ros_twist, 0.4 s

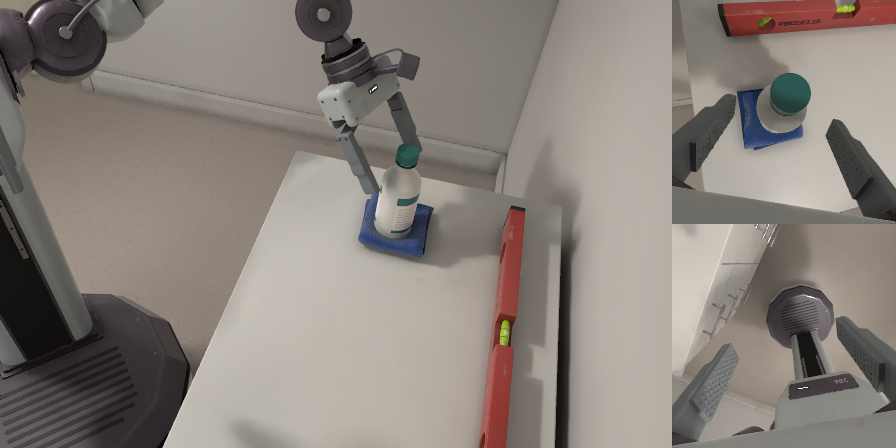R 375 43 310, 0 0 -100, 0 -100 0, 104. L 379 548 132, 53 21 -82, 37 -93 1, 96. Camera 885 125 742, -55 37 -75, 51 86 5

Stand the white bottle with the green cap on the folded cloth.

right_twist: {linear: {x: 0.000, y: 0.000, z: 0.000}, angular: {x: 0.00, y: 0.00, z: 0.00}}
right_gripper: {position: 0.104}
left_twist: {linear: {x: -0.073, y: -0.029, z: 0.145}, angular: {x: 0.00, y: 0.00, z: 0.00}}
left_gripper: {position: 0.096}
